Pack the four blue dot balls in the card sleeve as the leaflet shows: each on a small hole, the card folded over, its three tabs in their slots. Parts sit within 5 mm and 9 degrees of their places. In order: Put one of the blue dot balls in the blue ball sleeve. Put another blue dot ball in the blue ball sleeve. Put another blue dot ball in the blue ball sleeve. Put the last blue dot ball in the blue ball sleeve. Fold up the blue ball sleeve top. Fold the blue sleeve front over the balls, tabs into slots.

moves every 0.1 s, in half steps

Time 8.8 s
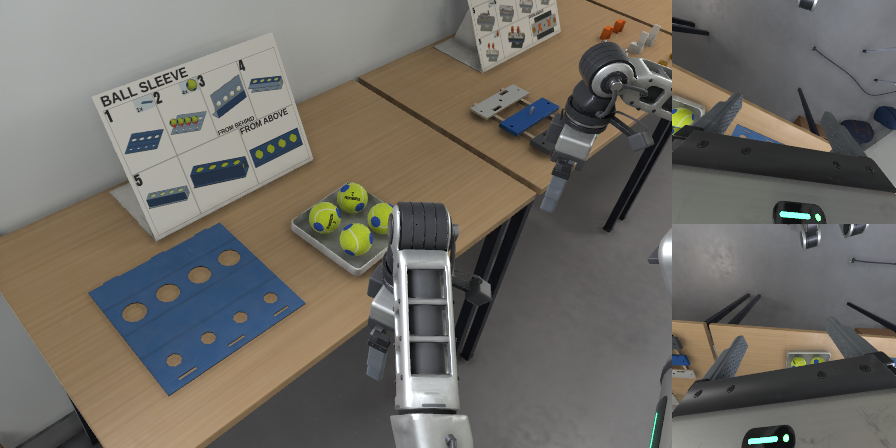C545 R599658441500600500452500412110e667628439 L530672371500600500452500412110e537649307

hold
B504500504
B516500514
B531501527
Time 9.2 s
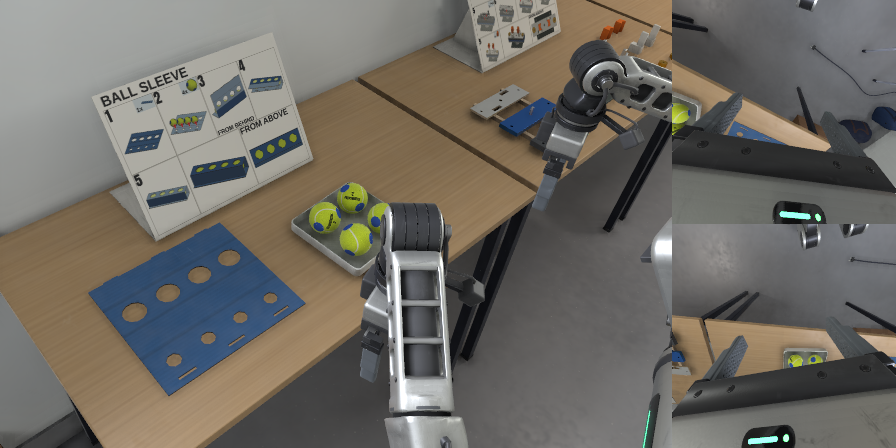C545 R593658442499600500455500411110e663628441 L525672370500600500455500411110e535648306

R493502501 B544502539
L496502498 B552502548
B557502552
B557503552
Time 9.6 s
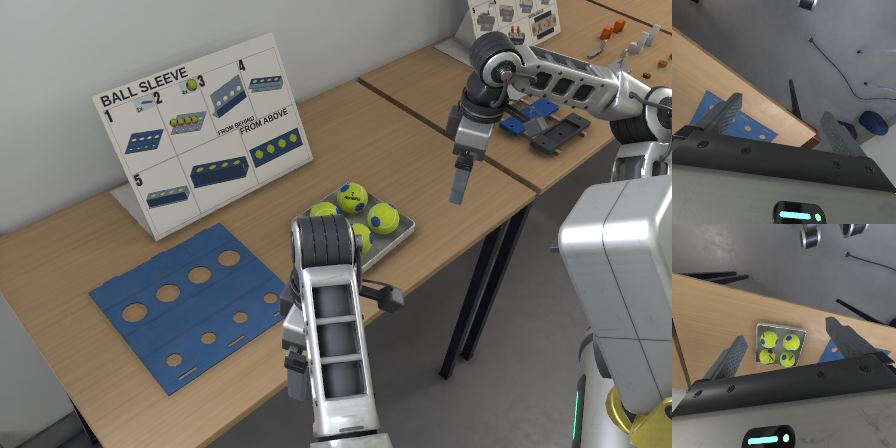C545 R555658444500600500468500405110e628628452 L499672363500600500469500405110e519649301

B552503547
B542502539
B530501528
B515500514
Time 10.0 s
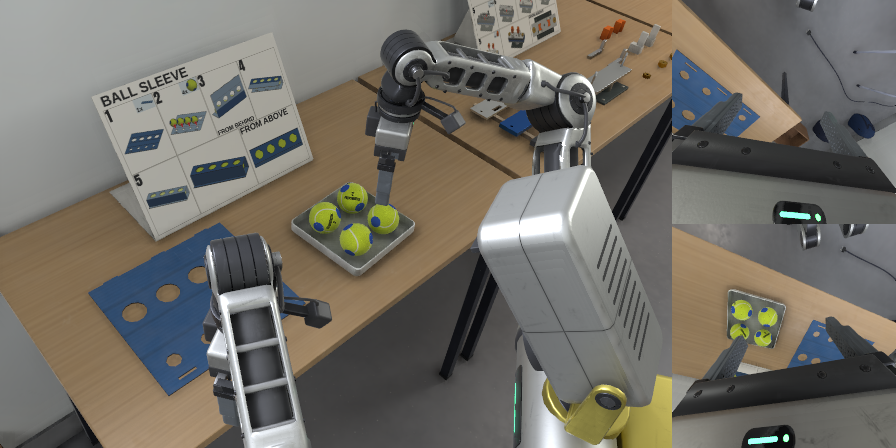C545 R529658441500600500478500402110e595628458 L482672355500600500478500402110e507649295

R504500500 L502498501 B506500499
L504498502 B509500483
R501500503 B520499468
L497504503 B532498454
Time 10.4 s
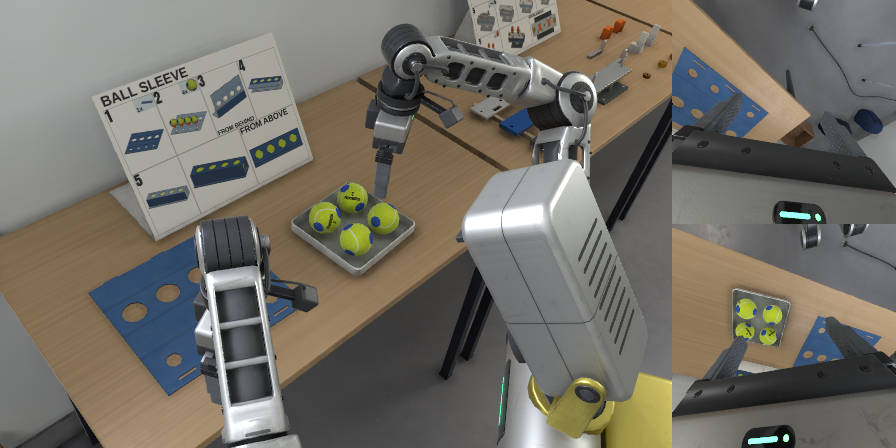C545 R529658447500600500472500404110e595628459 L476672364500600500472500404110e499649300

R498502504 L498502504 B540498443
R501500503 B545498435
R502500501 L499500502 B548497431
B548497430
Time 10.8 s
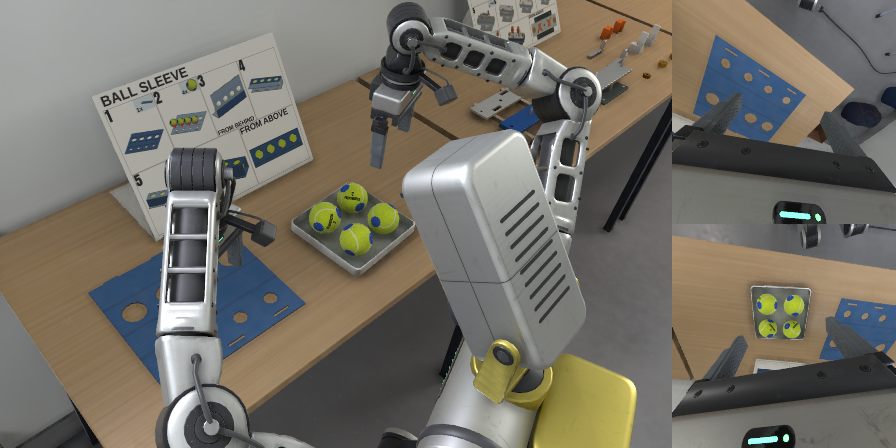C545 R531658465500600500453500411110e599628463 L463672394500600500454500411110e474649326

B546497434
B541498441
B533498451
B524499464
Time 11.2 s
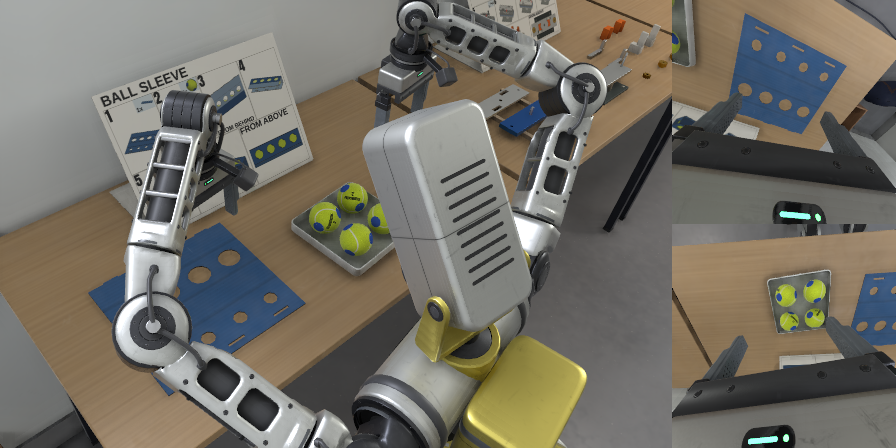C545 R536658479500600500440500420110e603629467 L457672419500600500441500420110e455648354

R501498498 B514500479
L500498496
R499500497
hold
